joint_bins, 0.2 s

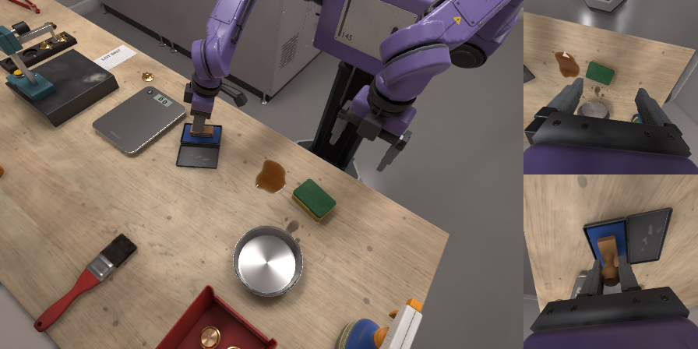R joints 137 -3 5 83 -4 -57 88, 604 -237 59, 14 -20 -97, 82 57 0, 29. L joints 153 -1 13 80 20 -87 39, 550 161 212, 0 0 -100, 0 100 0, 94. Torso joints 730. Camera 959 185 647, -47 -27 -84, -59 81 7

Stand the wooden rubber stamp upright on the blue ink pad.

128 128 128 128 128 128 128 54 128 128 128 128 128 128 128 255 128
